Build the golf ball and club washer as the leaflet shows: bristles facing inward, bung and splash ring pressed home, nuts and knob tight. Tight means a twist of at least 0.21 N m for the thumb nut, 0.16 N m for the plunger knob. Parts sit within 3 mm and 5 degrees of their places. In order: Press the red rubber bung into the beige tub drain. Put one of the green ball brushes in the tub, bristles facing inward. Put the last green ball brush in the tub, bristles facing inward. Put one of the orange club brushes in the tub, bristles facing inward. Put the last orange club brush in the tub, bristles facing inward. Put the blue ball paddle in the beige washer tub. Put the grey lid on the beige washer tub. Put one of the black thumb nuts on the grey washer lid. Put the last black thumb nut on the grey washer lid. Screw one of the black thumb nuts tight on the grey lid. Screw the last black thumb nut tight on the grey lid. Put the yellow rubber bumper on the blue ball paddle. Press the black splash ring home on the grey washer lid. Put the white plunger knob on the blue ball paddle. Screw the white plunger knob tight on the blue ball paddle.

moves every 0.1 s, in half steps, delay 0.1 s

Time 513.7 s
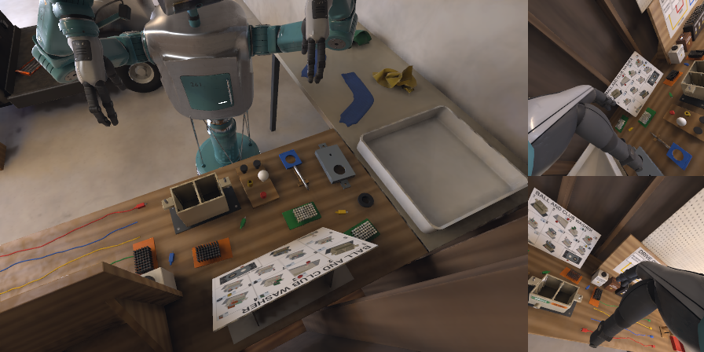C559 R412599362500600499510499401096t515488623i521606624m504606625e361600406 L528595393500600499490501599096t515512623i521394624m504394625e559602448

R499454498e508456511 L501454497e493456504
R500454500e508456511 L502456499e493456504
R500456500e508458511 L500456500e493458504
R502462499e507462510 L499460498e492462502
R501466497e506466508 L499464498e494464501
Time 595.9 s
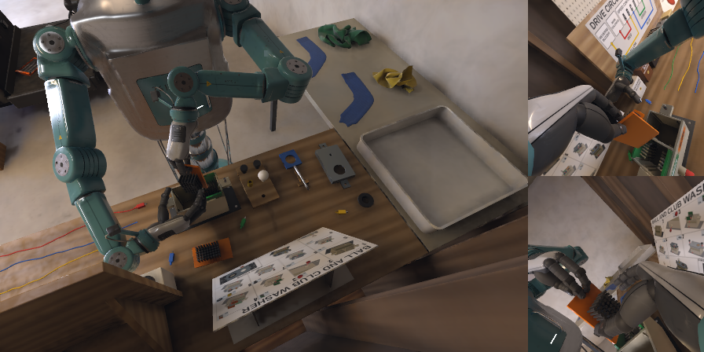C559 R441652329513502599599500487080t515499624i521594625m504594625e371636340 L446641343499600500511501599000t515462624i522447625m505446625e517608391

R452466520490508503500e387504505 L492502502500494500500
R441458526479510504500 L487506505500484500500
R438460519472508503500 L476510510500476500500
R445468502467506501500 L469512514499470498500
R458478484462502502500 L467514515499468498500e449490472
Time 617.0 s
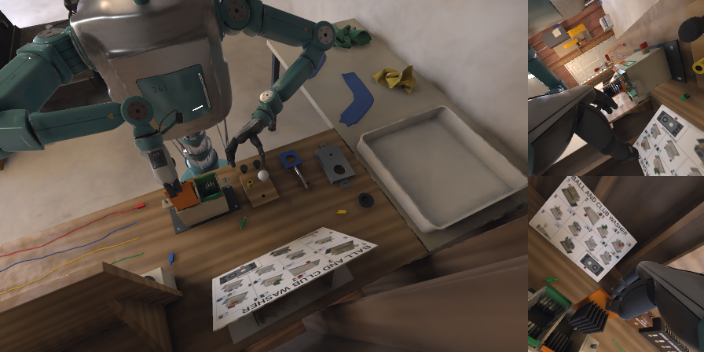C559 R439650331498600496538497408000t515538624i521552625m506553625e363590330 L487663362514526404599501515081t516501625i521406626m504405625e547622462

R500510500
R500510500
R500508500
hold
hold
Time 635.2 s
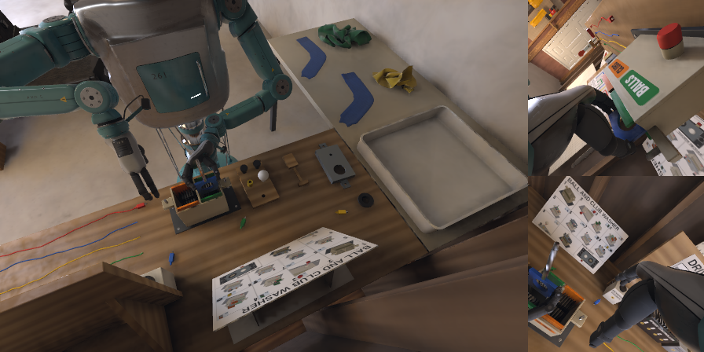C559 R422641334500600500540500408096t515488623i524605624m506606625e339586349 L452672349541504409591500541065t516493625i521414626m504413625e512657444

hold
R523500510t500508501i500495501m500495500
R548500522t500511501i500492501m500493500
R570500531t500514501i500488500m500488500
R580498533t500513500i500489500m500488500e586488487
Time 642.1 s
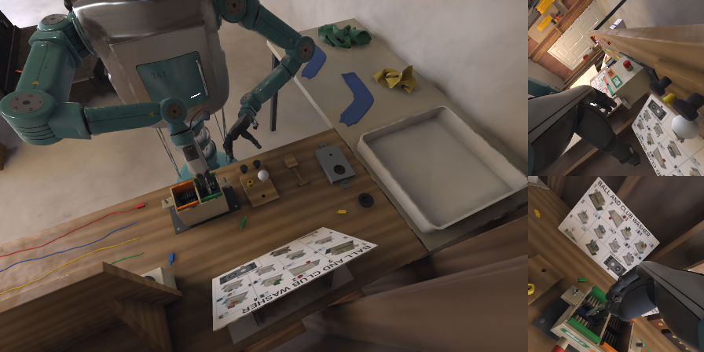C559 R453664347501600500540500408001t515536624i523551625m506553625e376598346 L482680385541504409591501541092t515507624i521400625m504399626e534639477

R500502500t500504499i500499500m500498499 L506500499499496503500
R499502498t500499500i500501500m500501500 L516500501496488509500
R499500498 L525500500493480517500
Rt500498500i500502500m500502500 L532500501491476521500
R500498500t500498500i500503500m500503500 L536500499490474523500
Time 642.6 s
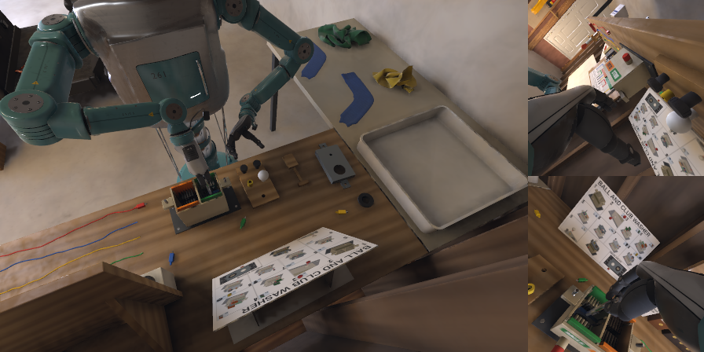C559 R453664347500600500540500409004t515534624i524553625m506554625e376598346 L487680386551505414585512551092t515507624i521400625m504399626e533641478

R500496500t500497500i500503500m500504500 L534502500491474525500
R500492500t500492500i500512500m500511500 L534500500491472525500
R500488500t500487500i500516500m500516500 L534502500491472523500
R500484500t500490500i500514500 L536500499490472523500
R497480499t500496500 L536502499491472525500
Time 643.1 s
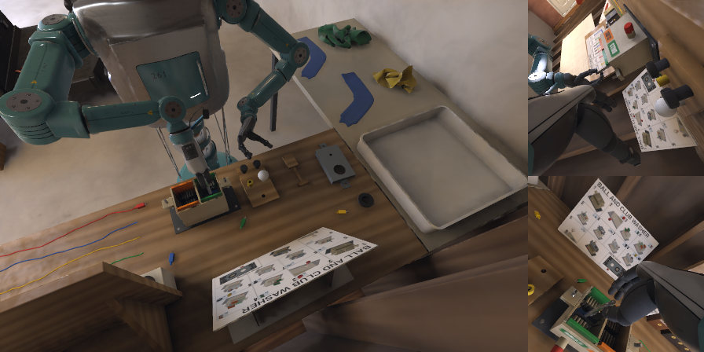C559 R453662347500600500540500409032t515522624i524569625m506570625e375597346 L497680386569511428565535568092t515507624i521400625m504399626e529646479

R497476499 L536500499491472525500
R500472500 L537500501491472523500
R501474502e503478501 L535500502490474523500e492514493
R500476500 L535500502490474523500
R500480500 L534498500491472525500
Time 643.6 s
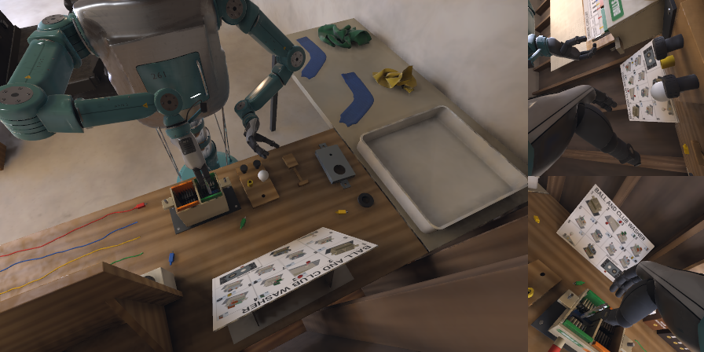C559 R453655347500600500540500409035t515522624i524571625m506572625e375592346 L508681387581523445537553576092t515507624i521400625m504399626e526650478

R500484500 L537498501491472525500
R500490500 L537498501490472523500
R500496500 L539498502491472523500
L539498502492474524500
L538498500491474525500
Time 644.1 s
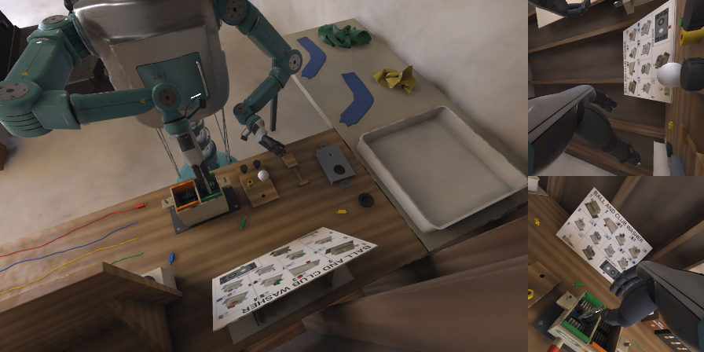C559 R453653347500600500540500409035t515522624i524571625m506572625e374591346 L518681388585538464505564577092t515507624i521400625m504399626e523653477

L538498498490472523500
L538498500490472523500
L539500502491472525500
L538500500491474525500e500502487
L540498499491474523500
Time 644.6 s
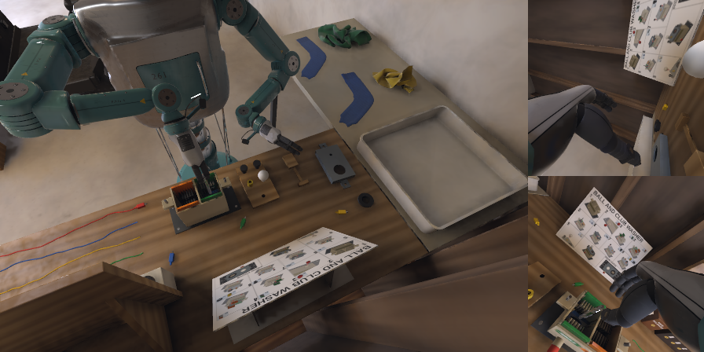C559 R453653347500600500540500409035t515522624i524571625m506572625e374591346 L528682389582554481471567568092t515507624i521400625m504399626e521654474

L541496501491472523500
L539498502491472525500
L538498500491474525500
L539496502490474523500
L539496502490472523500
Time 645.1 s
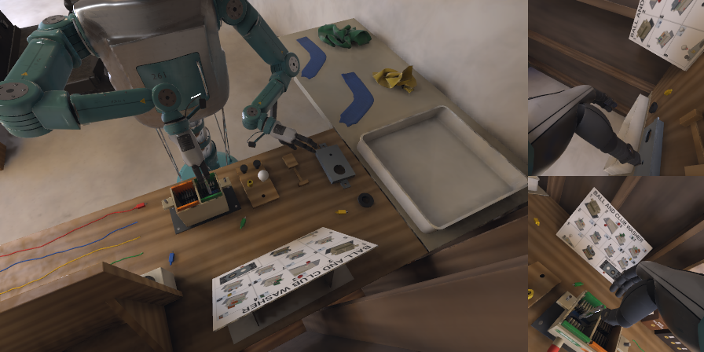C559 R453653347500600500540500409035t515522624i524571625m506572625e374591346 L538681390571570494442563552092t515507624i521400625m504399626e521655472

L540498504490472523500
L539498502490474523500
L542498503492474524500
L542500503492472524500e504496482
L539500502490472523500
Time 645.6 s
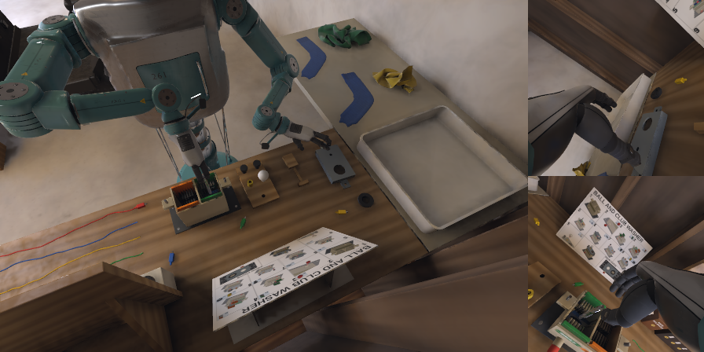C559 R453653347500600500540500409035t515522624i524571625m506572625e374591346 L548682391554584503419551529092t515507624i521400625m504399626e521656468

L540500504490474523500
L542500503491474525500
L542500503491474525500
L542500503490472523500
L543500505491472523500
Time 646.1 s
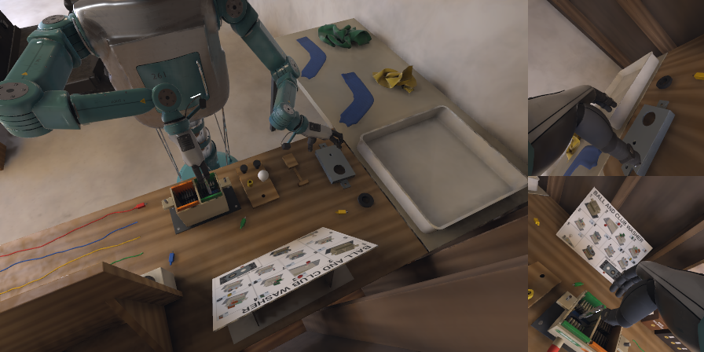C559 R453653347500600500540500409035t515522624i524571625m506572625e374591346 L558682392532595506405532503092t515507624i521400625m504399626e521655462

L543500505491474523500
L543502505490474523500
L543500505490474523500
L542502503491474523500
L538502503493476522500
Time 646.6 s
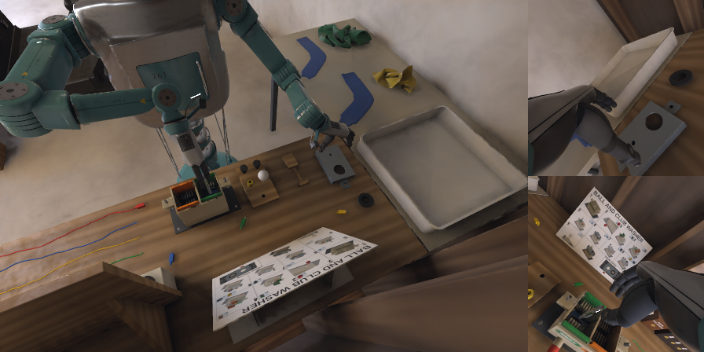C559 R453653347500600500540500409035t515522624i524571625m506572625e374591346 L569683393510599503403510478092t515507624i521400625m504399626e522653455

L531500504493480517500
L522500502495486512500
L510500502
hold
hold
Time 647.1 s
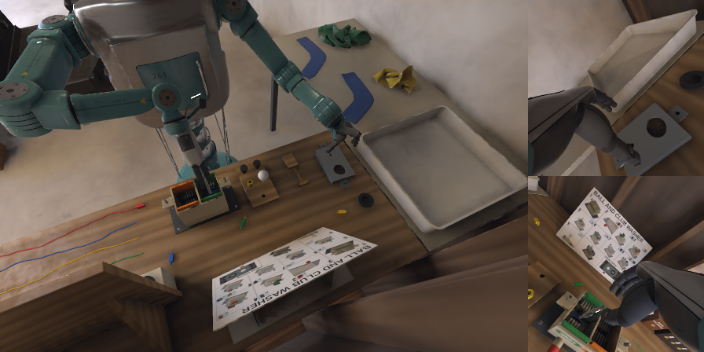C559 R453653347500600500540500409035t515522624i524571625m506572625e374591346 L573683393500600500405500468092t515507624i521400625m504399626e523651451

Lt500501500i500498500
Lt500508498i500490496m500495498
Lt500518492i500485492m500485493
Lt501524486i500477485m500479489
Lt501521485i500480485m500480488
Lt498512490i500487489m500487491
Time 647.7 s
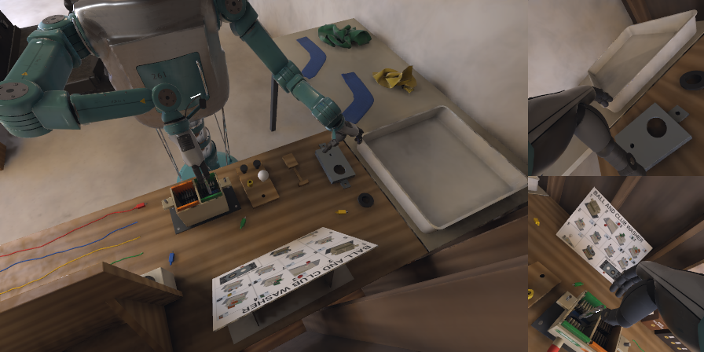C559 R453653347500600500540500409035t515522624i524571625m506572625e374591346 L573683393500600500405500468096t516531612i521375612m504379615e523651451

Lt499505495i500495495m500491493
Lt499502497
hold
L500514500t500495504i500505504m500505504
L497536499t500495505m500505504
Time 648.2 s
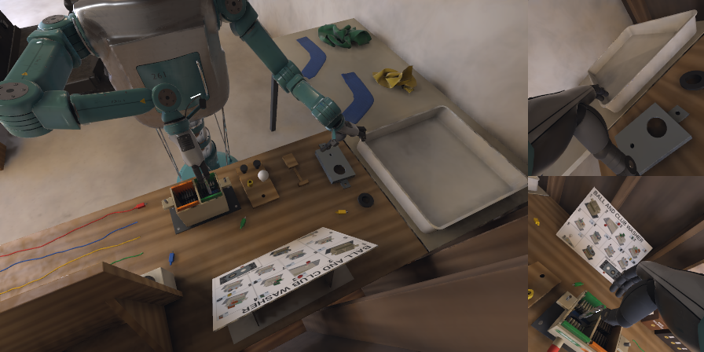C559 R453653347500600500540500409035t515522624i524571625m506572625e374591346 L573684393500600500405500468096t515535607i521372608m504371609e522652452

L496562497t500490508i500509508m500509508e489512506
L496578497t500490508i500511509m500511509
L497582499t500491506i500508506m500507506
L499580498t500494504i500506504m500506504
L499566498t500502499i500503501m500501500
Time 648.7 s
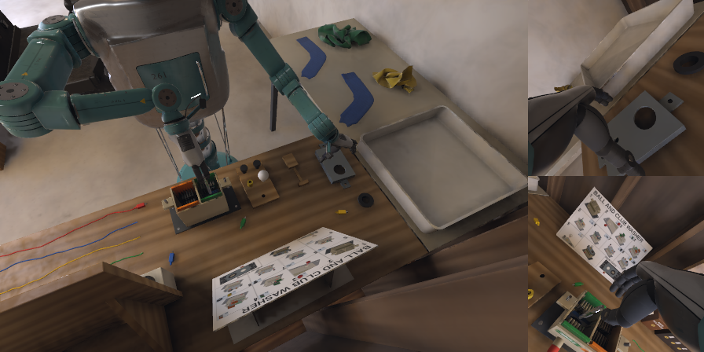C559 R453653347500600500540500409035t515522624i524571625m506572625e374591346 L572703393500600500405500468096t515522618i521384618m504383620e518655451

L500548500t500507496m500502501
L501528502t500502498
Lt500496502i500499500m500501500
Lt500496502i500501501m500501500
Lt500499500i500500501
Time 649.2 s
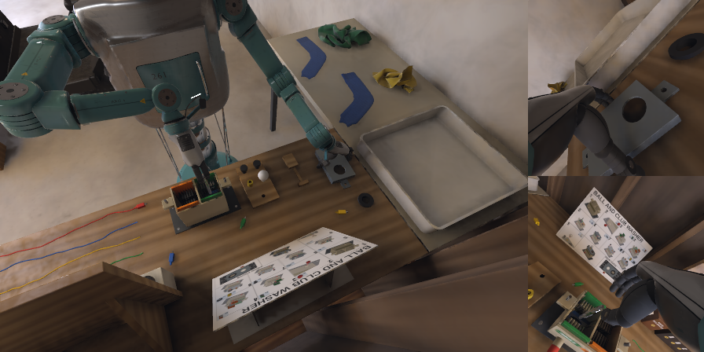C559 R453653347500600500540500409035t515522624i524571625m506572625e374591346 L572710393500600500405500468096t515522617i521386619m504385620e517656451

Lt500495503i500506504m500505504
Lt500490506i500510505m500511505
Lt500490506i500515505m500512504
Lt500491504i500510503m500512502
Lt501498501i500497499m500506501
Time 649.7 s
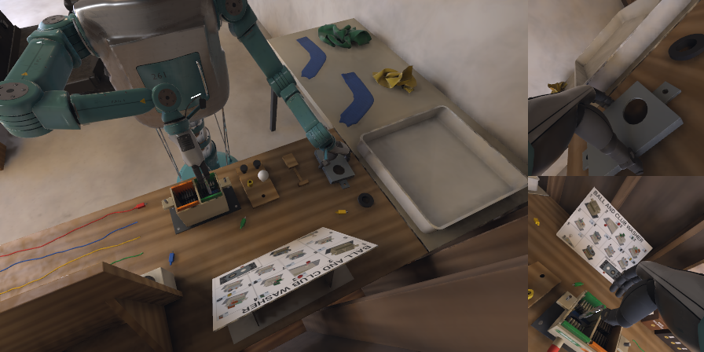C559 R453653347500600500540500409035t515522624i524571625m506572625e374591346 L573710393500600500405500468096t515515622i521397625m504398625e517656451

Lt501496501i500503501m500500501
Lt500492502i500507502m500501500
Lt500492503
L502504499i500505501
L502506499
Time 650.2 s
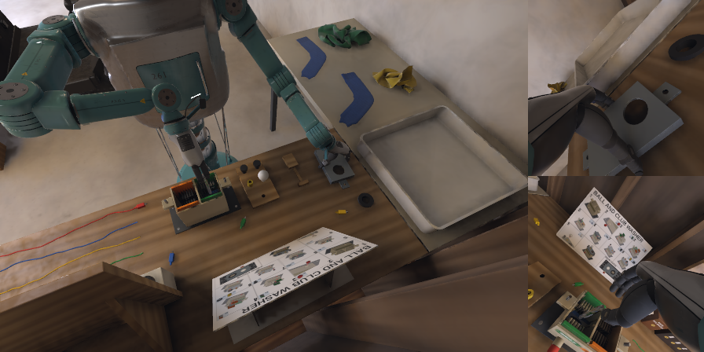C559 R453653347500600500540500409035t515522624i524571625m506572625e374591346 L573710393500600500405500468096t515515622i521397625m504398625e517656451

L500508500
L500510500
L500510500
L500510500
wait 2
L500506500t502490503i500505501m500502500
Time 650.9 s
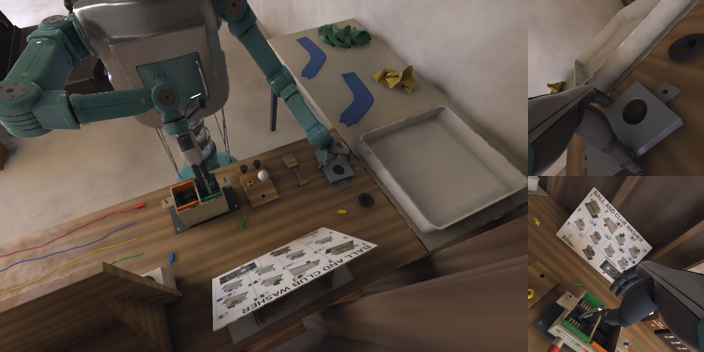C559 R453653347500600500540500409035t515522624i524571625m506572625e374591346 L573710393500600500405500468096t514515622i521398625m504398625e517656451

L500504500t502487504i500507502m500503501
Lm500504501
L503504501
L503504501
Lm500503500
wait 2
R487492498498498501500 L500484500
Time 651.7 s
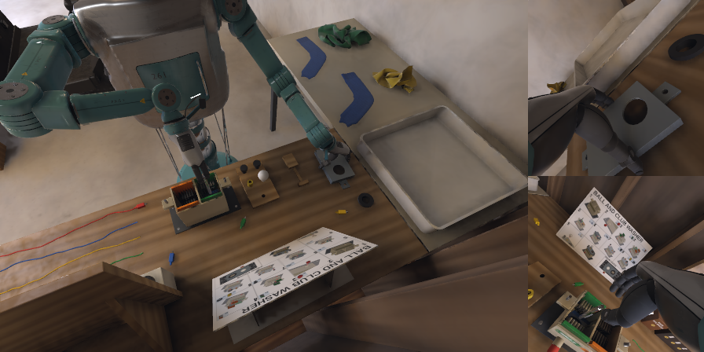C559 R453653347500600500540500409035t515522624i524571625m506572625e374591346 L573710393500600500405500468096t515515622i521398625m504398625e517656451

R475486495497494499500 L500460500
R462478493496488497500 L497428499500502500500
R453474493495484496500 L489408497498504501500t499490502i500507501m500505500e522486511
R449470488495484496500 L470410482496510505500t499494501i500506500
R446470487496484497500 L448426466493518508500i500505500m500503500
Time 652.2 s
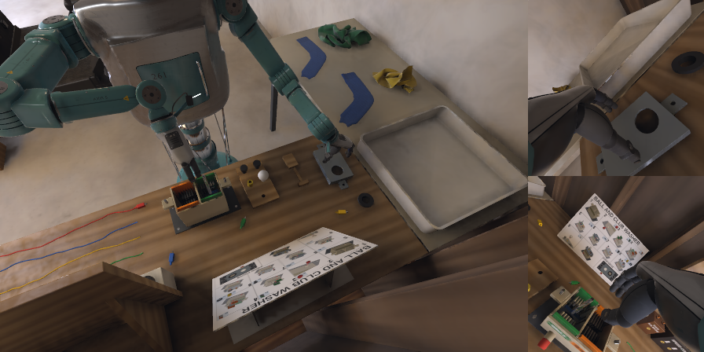C559 R444648346503600497548496413035t515522624i524571625m506572625e360588345 L571694392500600499405499470083t515502626i521406626m504402625e520654453

R513508504501504502500 L511520508502496499500t500502499i500498499m500503500
Lt500502498m500502500
hold
Lt500501500i500501500m500501500
Lt500495501i500504501m500503500
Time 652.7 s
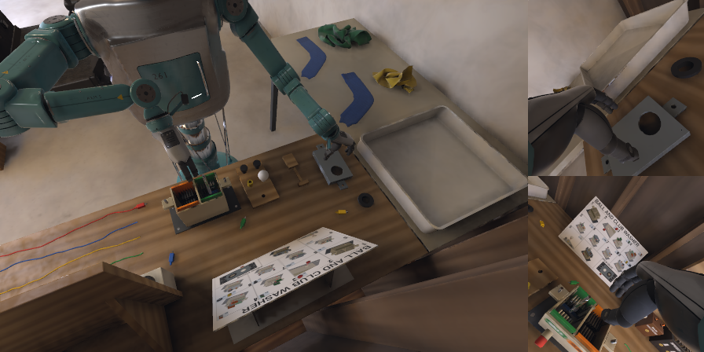C559 R445648346502600497548496412035t515522624i524571625m506572625e363589345 L572695392499600499405499470082t515502624i521405625m504405625e520654453

L500502500t500503500i500496500m500496500
L504508500t500509499i500492500m500489500
L502510499t500516496i500484496m500484498
L499508498t500516494i500485494m500485495
L500514500i500490495
